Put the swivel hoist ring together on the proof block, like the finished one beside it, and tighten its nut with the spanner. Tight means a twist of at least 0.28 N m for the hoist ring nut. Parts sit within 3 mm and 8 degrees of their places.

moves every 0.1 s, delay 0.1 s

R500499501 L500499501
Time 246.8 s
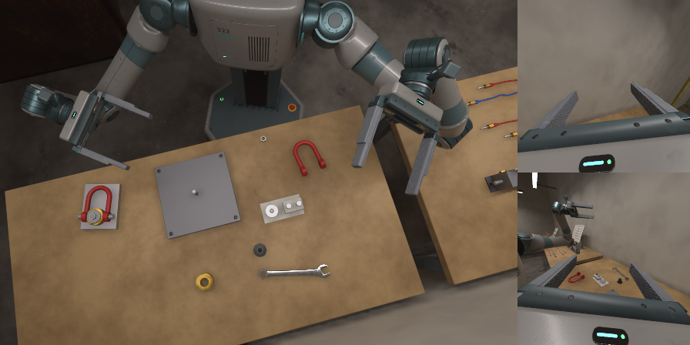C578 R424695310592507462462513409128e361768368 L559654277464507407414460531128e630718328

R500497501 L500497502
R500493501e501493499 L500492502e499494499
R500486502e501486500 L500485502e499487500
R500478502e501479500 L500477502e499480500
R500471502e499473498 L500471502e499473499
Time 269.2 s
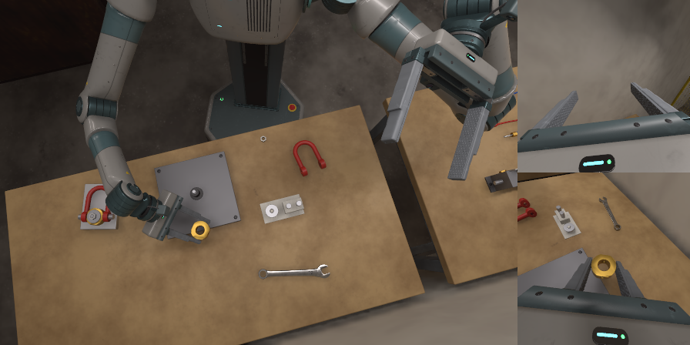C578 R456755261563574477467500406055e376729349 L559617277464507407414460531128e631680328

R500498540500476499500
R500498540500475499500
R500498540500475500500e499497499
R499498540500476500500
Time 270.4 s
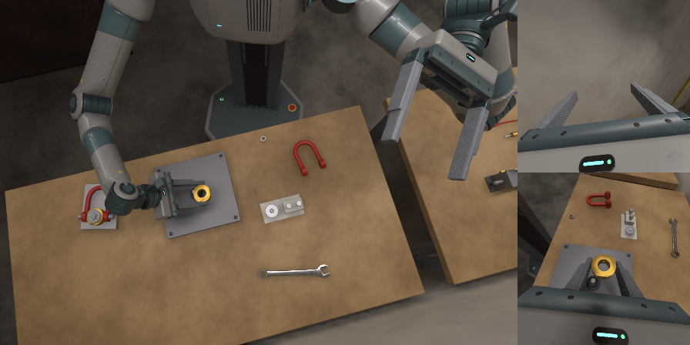C578 R456758288566574516524500403055e373728350 L559617277464507407414460531128e631680328

hold
R499498501
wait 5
R492500504
R485502507
R478504509
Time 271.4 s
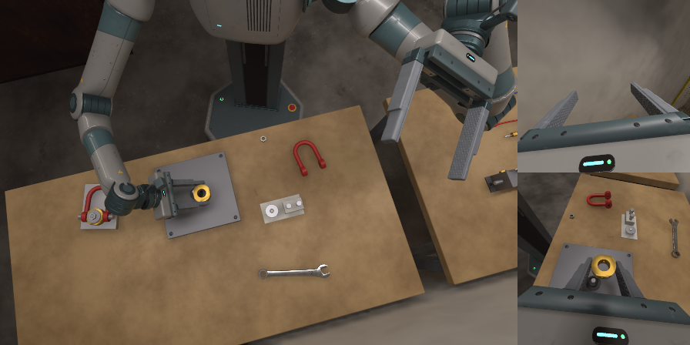C578 R454758288566574516524500403055e372728351 L559617276464507407414460531128e631680328

R477507510
R482510508
R491512505
R496512502
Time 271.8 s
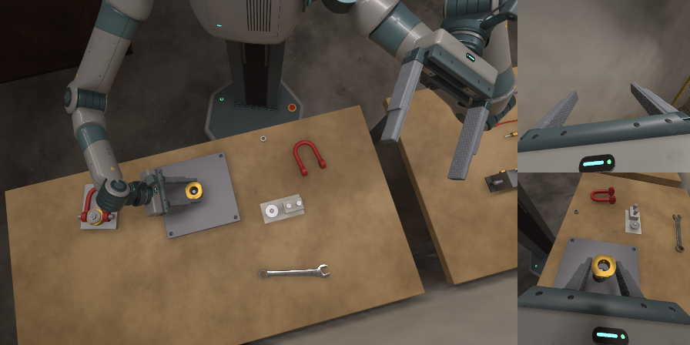C578 R448761290566573516524500403055e368728356 L559617277464507407414460531128e631680329

R499510501
R500508501
R500505501
R499505502
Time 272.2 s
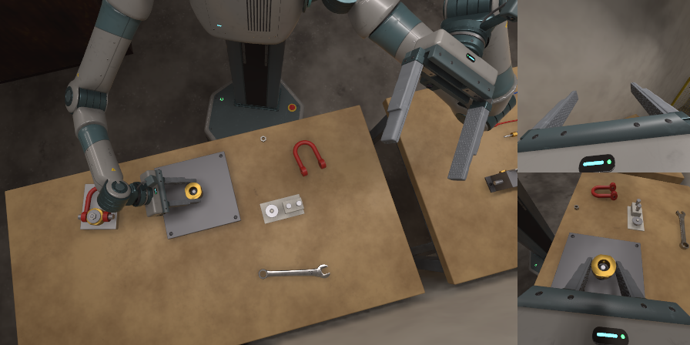C578 R448765290566574516524500403055e369730356 L559617276464507407414460531128e631680328

R499505501
R499508501
R499511501
R499514501
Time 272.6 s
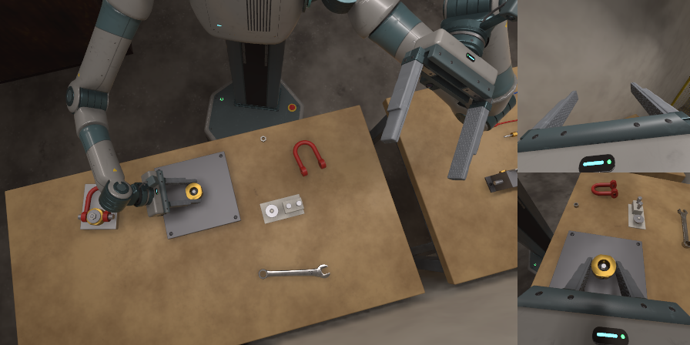C578 R448768291566574516524500403055e369730357 L559617277464507407414460531128e631680328

R499513501
R500509501
hold
hold
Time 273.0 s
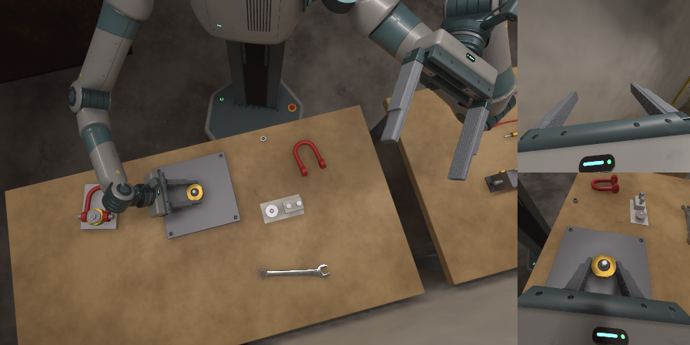C578 R448772290566574516524500403055e370732358 L559617277464507407414460531128e631680328

hold
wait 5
R500500501500500500516
hold
hold
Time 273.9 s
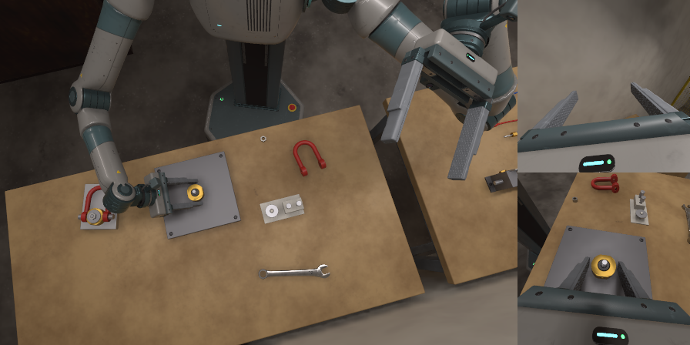C578 R448772290566574516524500403071e370732357 L559617277464507407414460531128e631680328

hold
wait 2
R500490501
R501479501
R505462499500501500500
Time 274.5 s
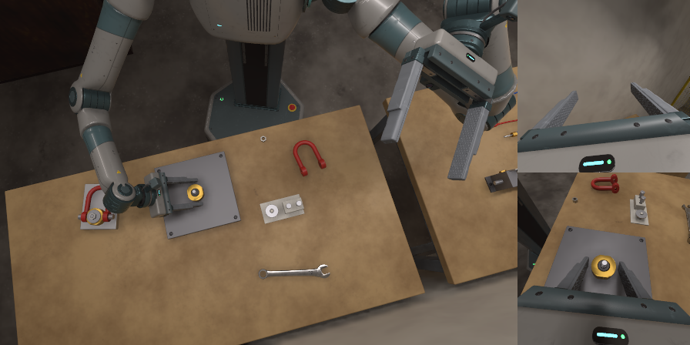C578 R448769290566574516524500403071e370731357 L559617277464507407414460531128e631680328

R514453498500503500493e501490486
R531457493500507501500e511495482
R548470489500511501500
R561483485500514501500
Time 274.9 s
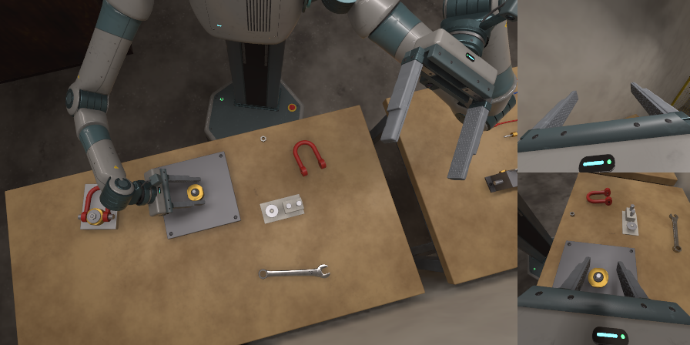C578 R459756288566575510515500401064e372729352 L559617277464507407414460531128e630680328

R566492484500516500500
R568497484500516500500
R568499484500516500500
R567499484499516501500e548512481
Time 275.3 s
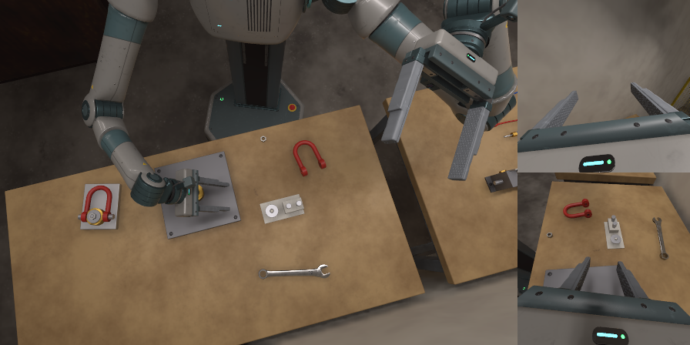C578 R479755282566575500499501400064e384732345 L559617277464507407414460531128e630680328

R567499484499516501500e551512482
R567501483499516501500e554511484
R564506484499516501500
R551519487499513501500
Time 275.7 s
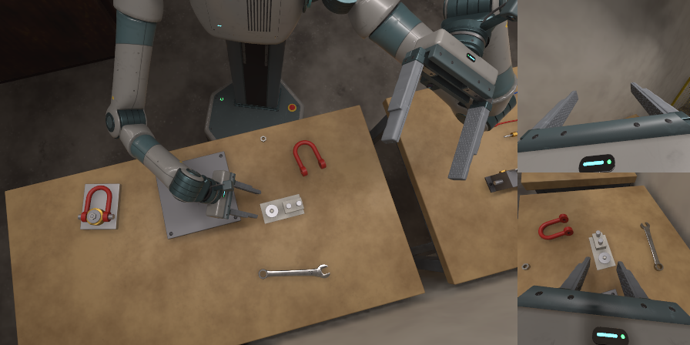C578 R502756277564576488481501402064e402736340 L559617277464507407414460531128e630680328

R535531492499509500500
R518534497
R506530500
R500518500
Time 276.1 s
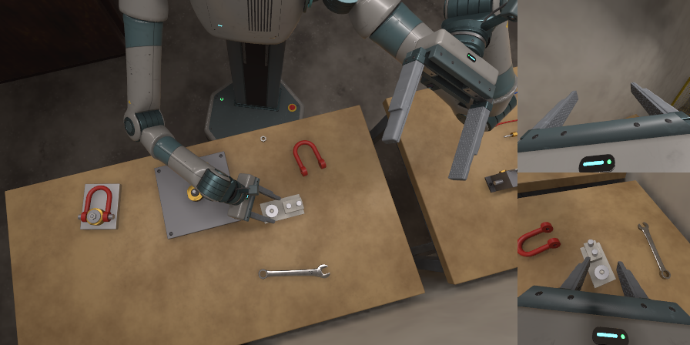C578 R512766274563576483474500404064e410740341 L559617277464507407414460531128e630680328

hold
hold
hold
hold
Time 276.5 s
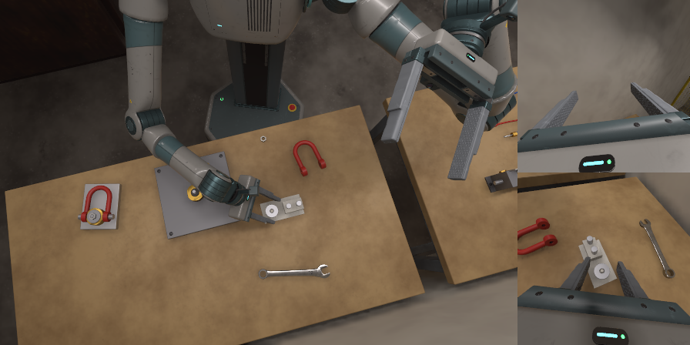C578 R512768274563576483473500404064e410741342 L559617277464507407414460531128e630680328

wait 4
R498499502
hold
hold
hold
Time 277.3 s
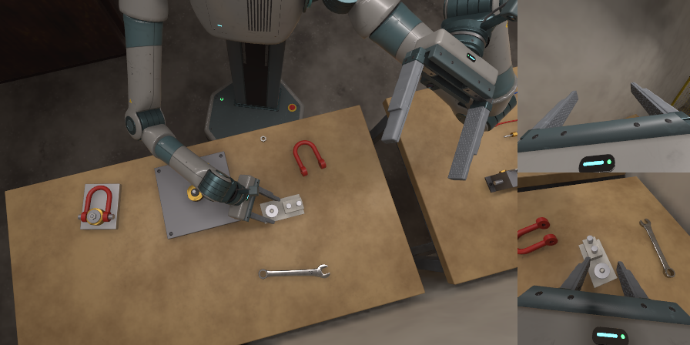C578 R511768275563576483473500404064e409741342 L559617277464507407414460531128e630680328

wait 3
R500507501
R500514501
R500519501
R499517501500501500500
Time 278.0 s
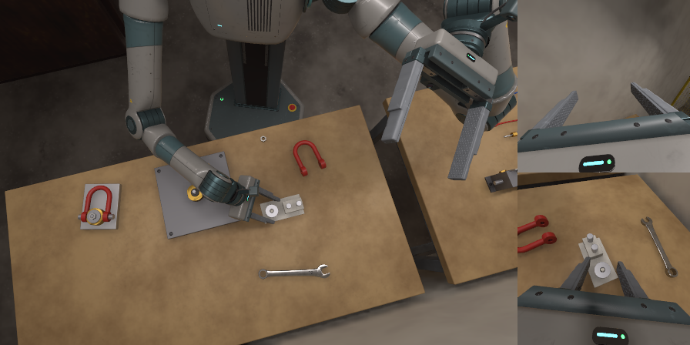C578 R512772274563576483473500404064e410742343 L559617277464507407414460531128e630680328

R499511501
hold
hold
R499499501500500500460
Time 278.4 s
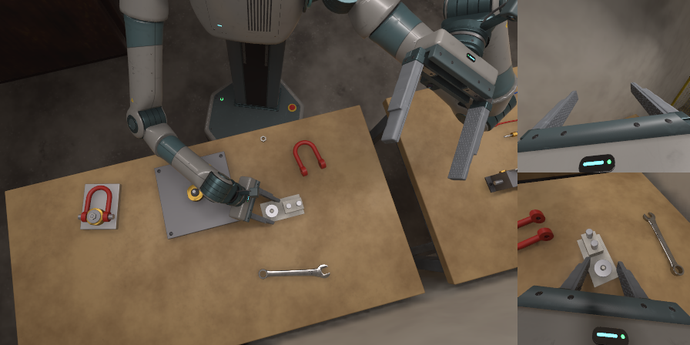C578 R512775274562576482473500404064e410743344 L559617277464507407414460531128e630680328

R499499501500500500460
R499499501500500500460
R499499501500500500490
R499499501500500500490
R499499501500500500490
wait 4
R500490501
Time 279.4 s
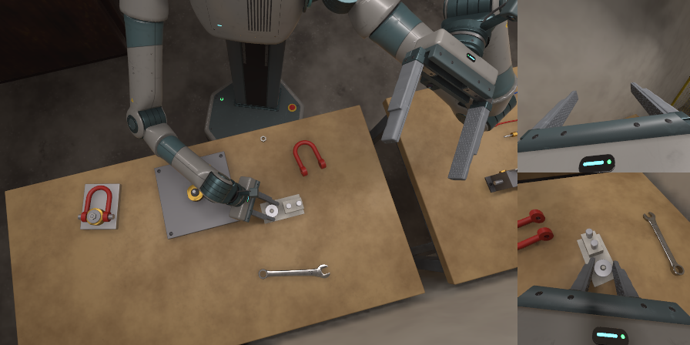C578 R511775274562576483473500404042e410743344 L559617277464507407414460531128e630680328

R499479501
R497461501e499490488
R492450503
R477450507500501500500
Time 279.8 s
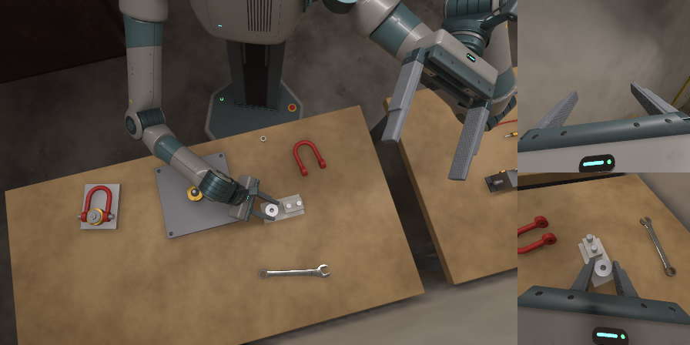C578 R511765274562576482472500404042e409740341 L559617277464507407414460531128e630680328

R459459511500502500500
R444475514500503500500
R436488516500504499500
R432496517500504500500e449501531
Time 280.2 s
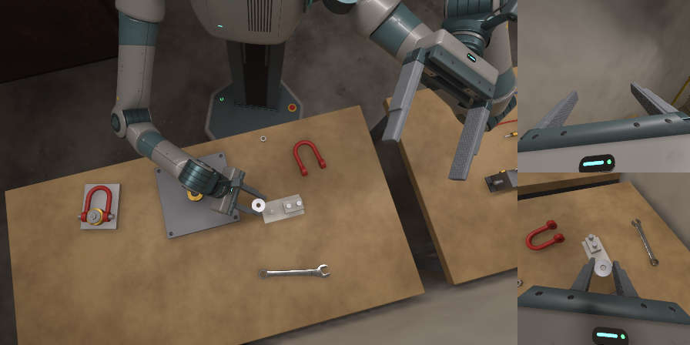C578 R495755278562576480469500405042e395738344 L559617277464507407414460531128e630680328

R432499518500504500500
R432499518501504500500
R433500517501504500500
R436501515500504500500
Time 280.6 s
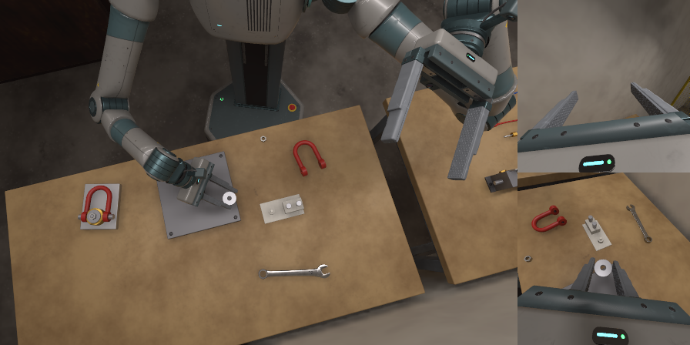C578 R472755283561576477464500407042e378737356 L559617277464507407414460531128e631680328

R443505514500503500500
R458509511500502500500
R474512508
R487510504
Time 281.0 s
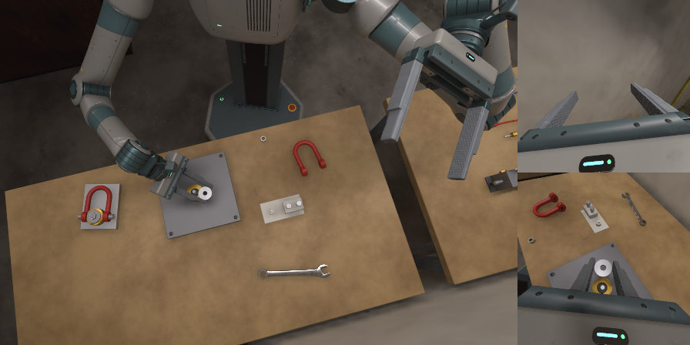C578 R456758287560576475462500408042e366735367 L559617277464507407414460531128e631680328

hold
hold
hold
hold
hold
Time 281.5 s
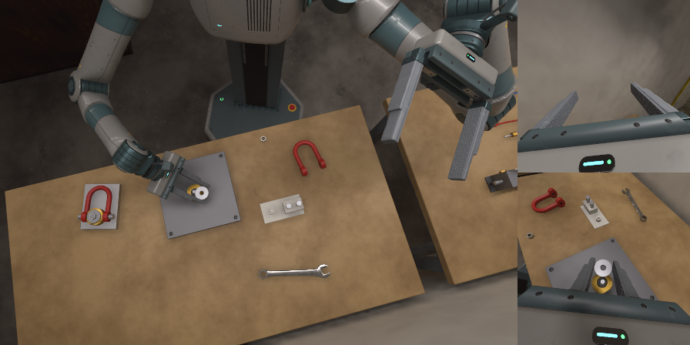C578 R455759287560576475461500408042e366735368 L559617277464507407414460531128e630680328

hold
hold
R501499501
hold
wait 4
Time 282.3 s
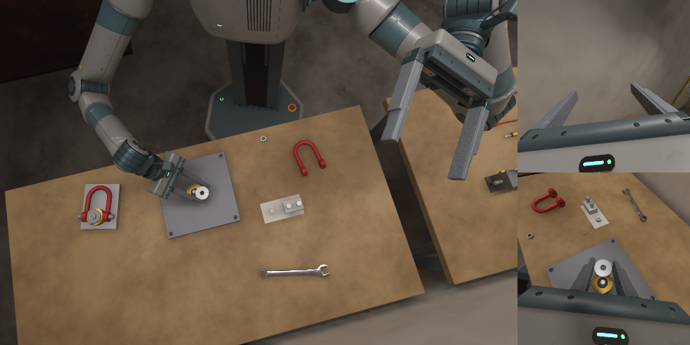C578 R455759287560576475461500408042e366736368 L559617277464507407414460531128e630680328

hold
R492500503
R485501505
R480502506
R479503507
R484504505
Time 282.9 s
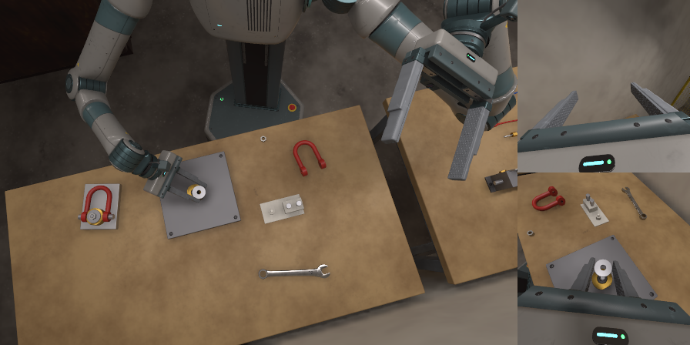C578 R451760288560576475461500408042e362734371 L559617277464507407414460531128e630680328

R491504503
R496504502
R499504501
R500504501
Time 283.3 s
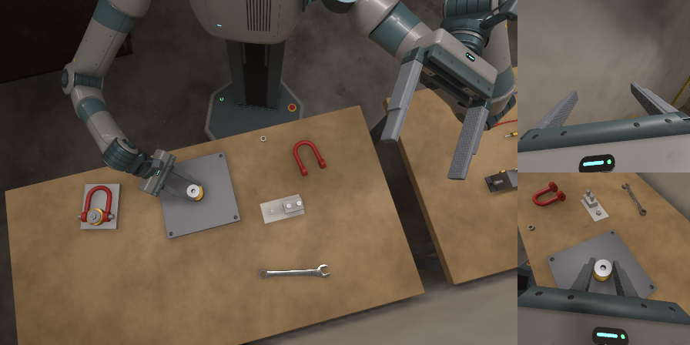C578 R448761289560576475462500408042e361734373 L559617277464507407414460531128e630680328

R500505501
R500506501
R500508501
R500510501
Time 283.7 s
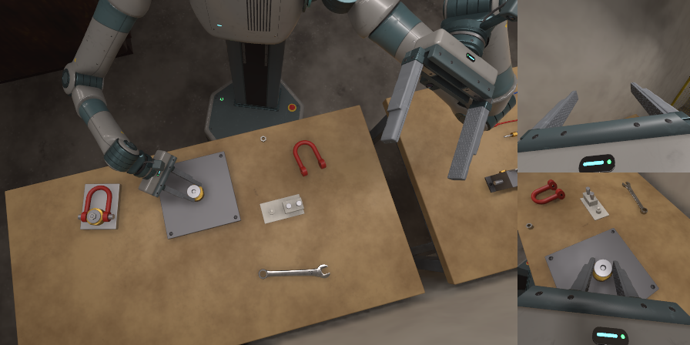C578 R448763289560576475461500408042e361735374 L559617277464507407414460531128e630680328

R500510502
R499507501
R499503501
hold
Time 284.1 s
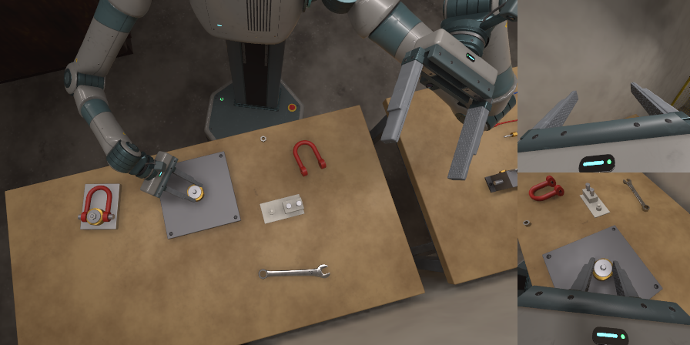C578 R448767289560576475462500408042e362736375 L559617277464507407414460531128e630680328

hold
R500500501500501500517
hold
hold
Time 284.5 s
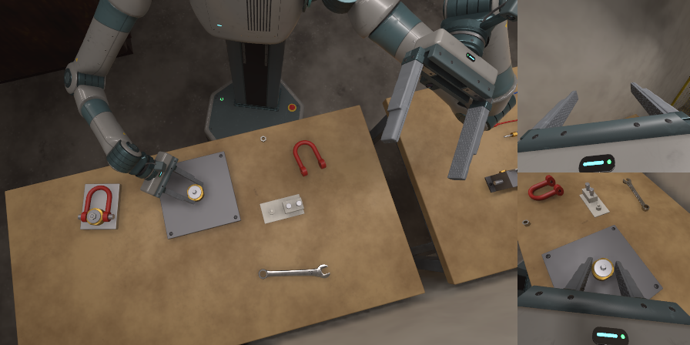C578 R448767289560576475461500408059e362736375 L559617277464507407414460531128e630680328

hold
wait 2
R500490502500499500500e502500496
R502480502499498500500
R510470504498493502500
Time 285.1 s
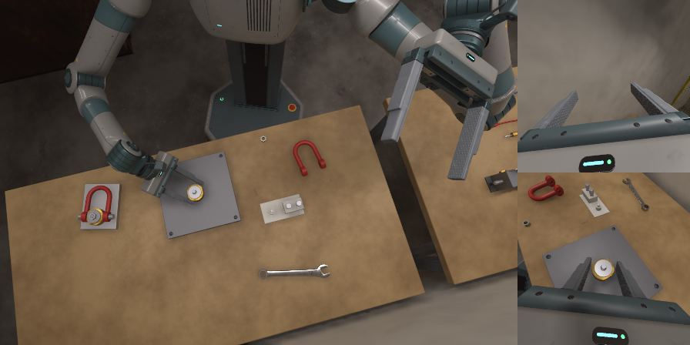C578 R448764289560576475461500408059e362736374 L559617277464507407414460531128e630680328

R519467508496487504540
R526473510495482505540
R530484512495480506540
R532493512495479506516
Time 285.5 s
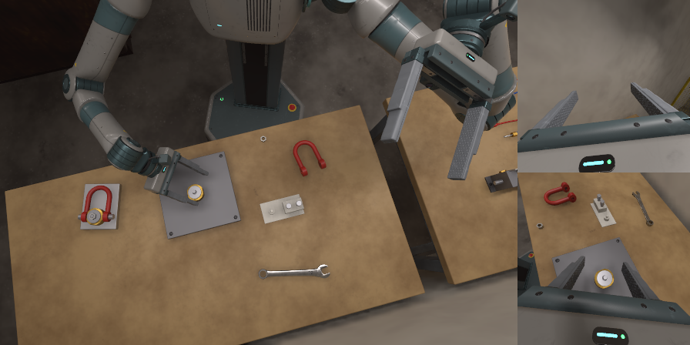C578 R455756292560578481478493403099e364733366 L559617277464507407414460531128e630680328

R533497513494478506500
R533499512494478506500
R532499512494478506500
R532500512494478506500
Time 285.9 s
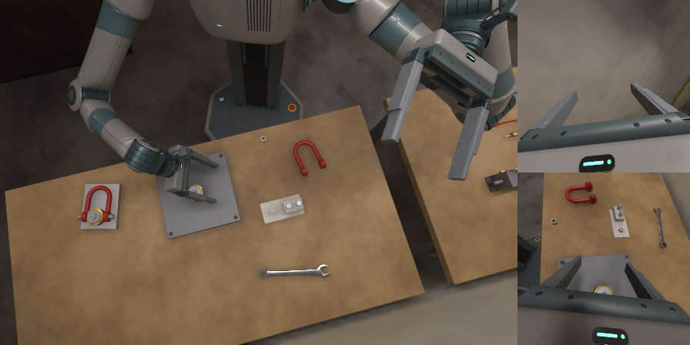C578 R467755296557581491504486401105e371731356 L559617277464507407414460531128e630680328

R531500513494478506500
R531500513494478506500
R531499513494478506500
R531499513494478506500
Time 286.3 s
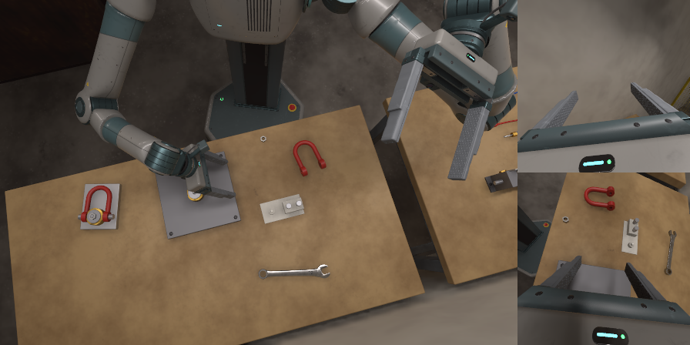C578 R478756300553585499531480407105e379730347 L559617277464507407414460531128e630680328

R531499512494478506500
R531500512494478506500
R531500512494478506500
R531500512494478506500
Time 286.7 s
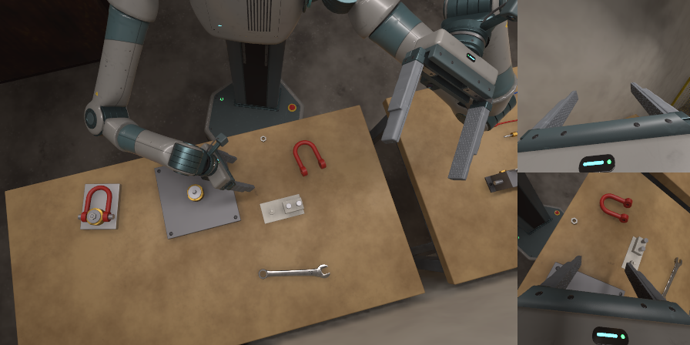C578 R490756304545589507558477422105e389727338 L559617277464507407414460531128e630680328

R531500513494478506500
R531500513494478506500e538492477
R531499512493478506500
R531499512493478506500
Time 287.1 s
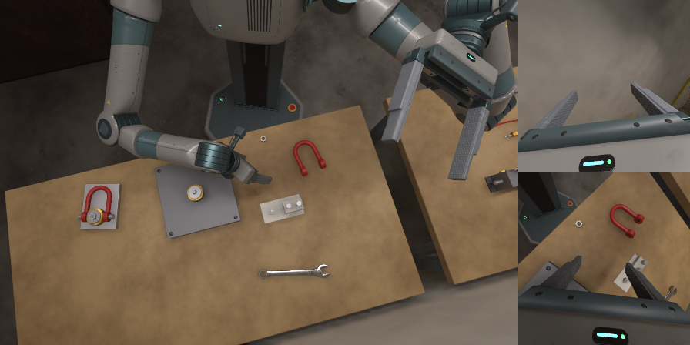C578 R499756307537592510575477439105e401724330 L559617277464507407414460531128e630680328

R531499512493478506500
R531500513494478507500
R531500512494478506500
R531500512494478506500
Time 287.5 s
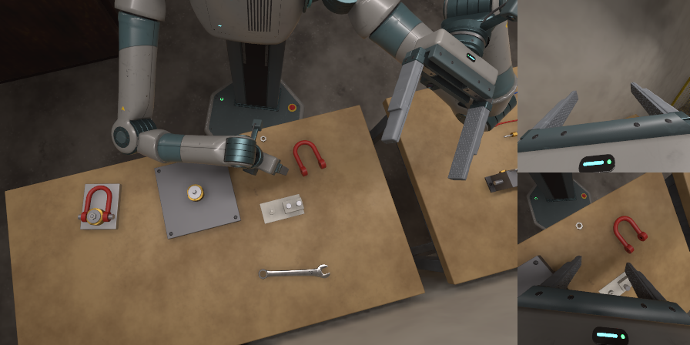C578 R510756311527596512590480462105e414720323 L559617277464507407414460531128e630680328

R531499512494478506500e540479482
R531499513494478506500e540472481
R531499512493479506500e541472483
R531499512493479506500
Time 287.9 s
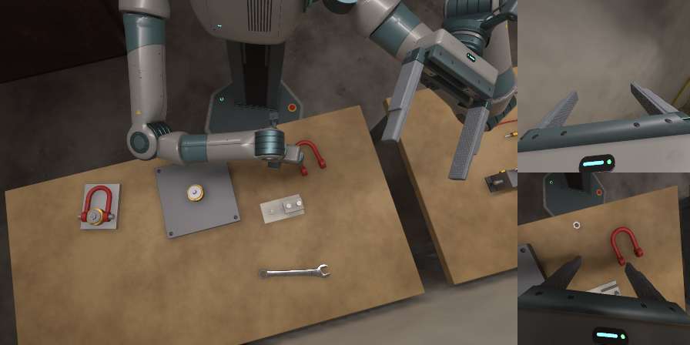C578 R522757315515598510599485491105e428711317 L559617277464507407414460531128e630680328

R531499511494478506500
R531499511494478506500
R532500511494478506500e545475494
R531505512493478506500e545471495
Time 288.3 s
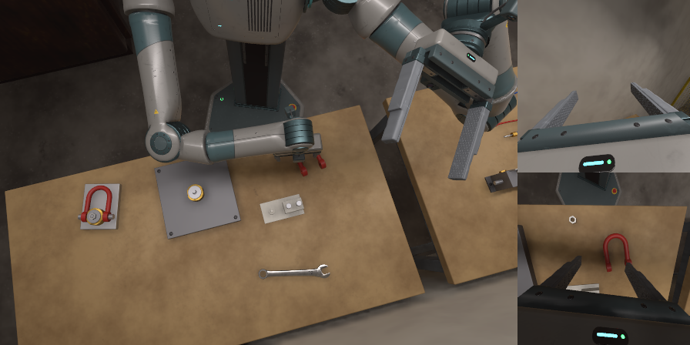C578 R532757319507600506599492514105e443704315 L559617277464507407414460531128e630680328

R530511511494479505500e543478499
R524524509495483504500
R517535506497488503500
R509536504
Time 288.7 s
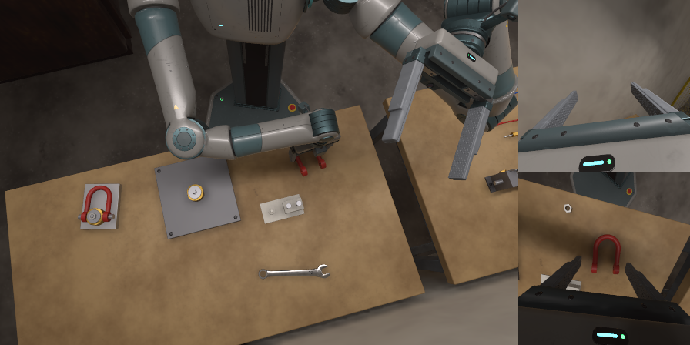C578 R541764321500600501594499535105e456700315 L559617277464507407414460531128e630680328

R503529502499497500500
R500517502
hold
hold
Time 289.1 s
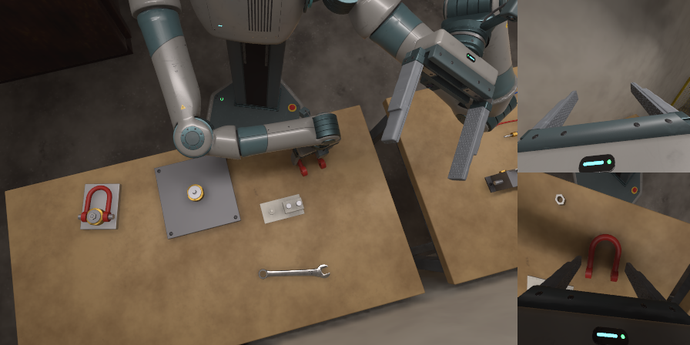C578 R542772322500600501593500538105e457703317 L559617277464507407414460531128e630680328

hold
hold
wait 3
R499505501
R500511501499500500500
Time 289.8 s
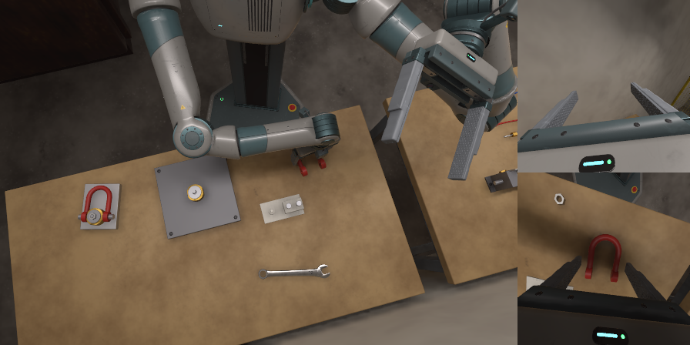C578 R542772322500600500593500538105e457704317 L559617277464507407414460531128e630680328

R500517501
R500519502
R499517502
R499513501
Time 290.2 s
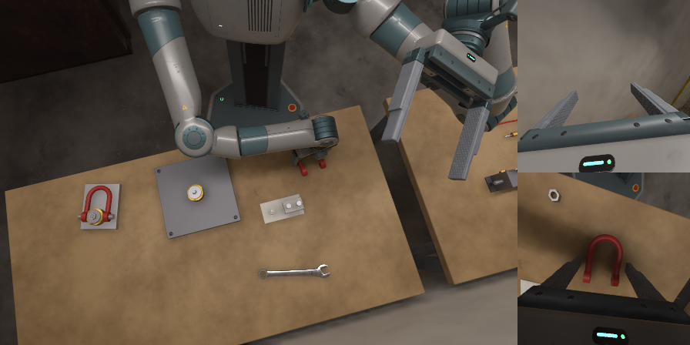C578 R542778322500600500593500538105e457706318 L559617277464507407414460531128e630680328

R499508501
hold
hold
R499499501500500500460
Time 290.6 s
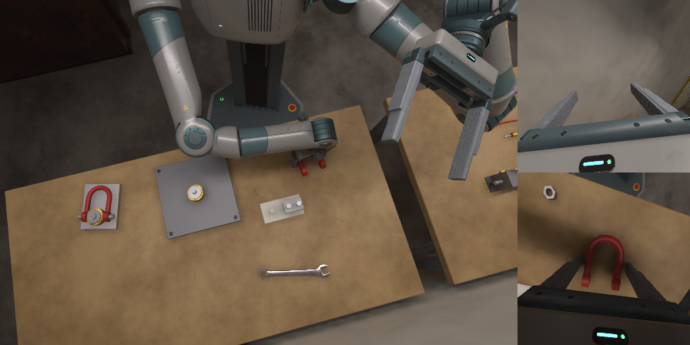C578 R542781322500600500593500538105e457707319 L559617277464507407414460531128e630680328

R499499501500500500460
R499499501500500500460
R499499501500500500490
R499499501500500500490
R499499501500500500490
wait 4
R499489501
R499478501
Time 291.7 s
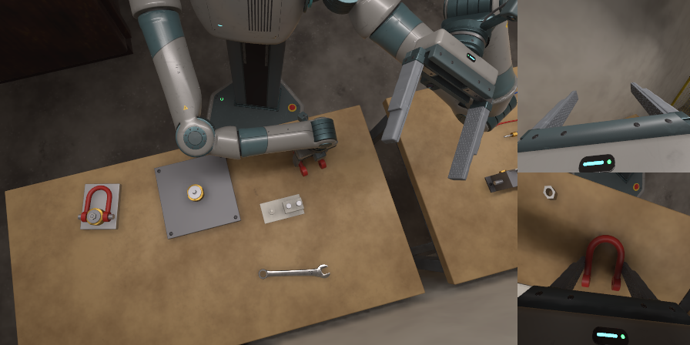C578 R542781322500600500593500538085e457707319 L559617277464507407414460531128e630680328

R499459501e500483493
R496444501e498476490
R483440498500501500500
R467447494
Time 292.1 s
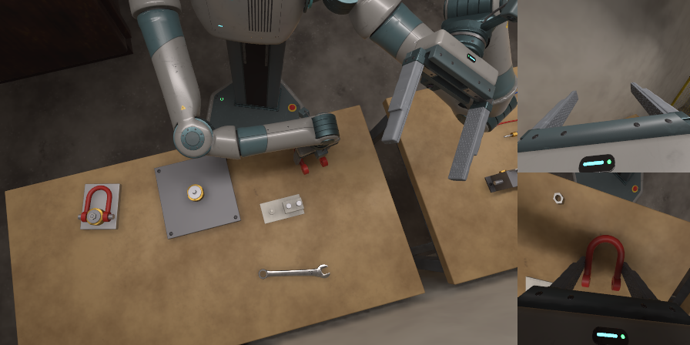C578 R541768322500600500593500537085e455700315 L559617277464507407414460531128e630680328

R449464490500502500500
R437480487500503500500
R430492486
R429497486501503501500e432502499
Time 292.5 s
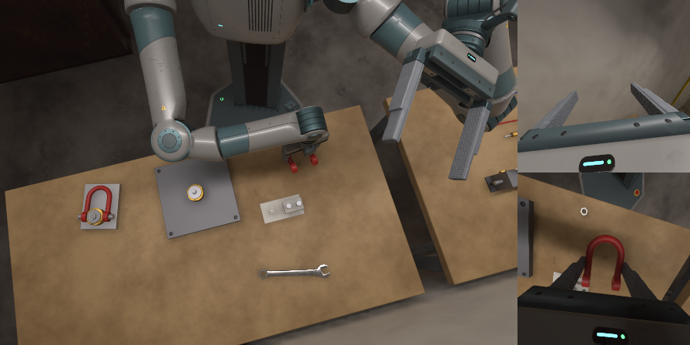C578 R522756317501600499594500535085e437696311 L559617276464507407414460531128e630680328

R429498487501503501500e432502503
R429498487500503501500
R429498487500503501500
R429498486500503500500
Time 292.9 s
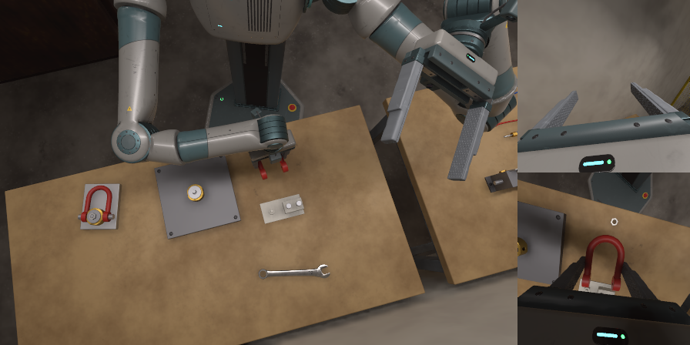C578 R501756313500600499595500532085e413696313 L559617277464507407414460531128e630680328

R429498486500503500500
R429498486500503500500
R429498487500503501500
R429498487500503501500
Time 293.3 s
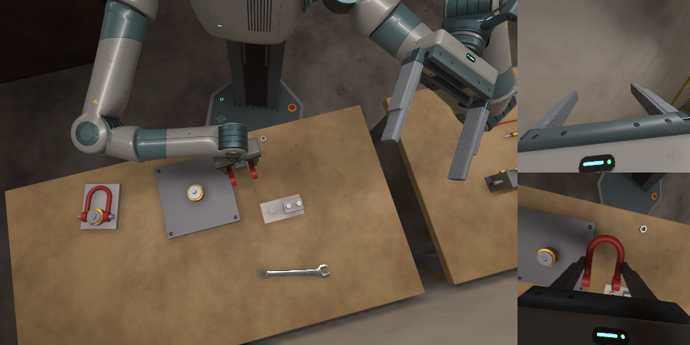C578 R477757307501600499596500529085e390694319 L559617276464507407414460531128e630680328

R430498487500503501500
R431499487500503500500
R438508488500503500500
R449518490
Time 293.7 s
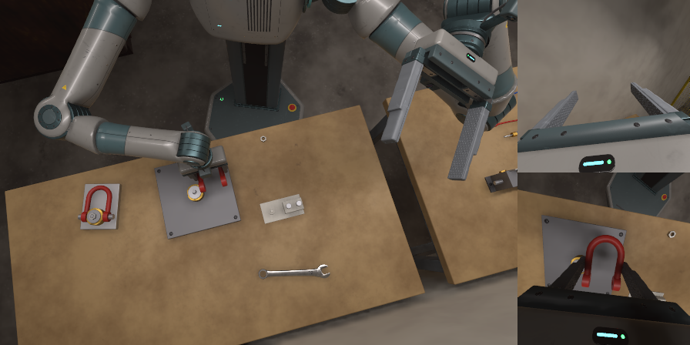C578 R454757302500600500597500526085e371691329 L559617277464507407414460531128e631680328

R467524494
R482522498500501501500
R493514500
hold
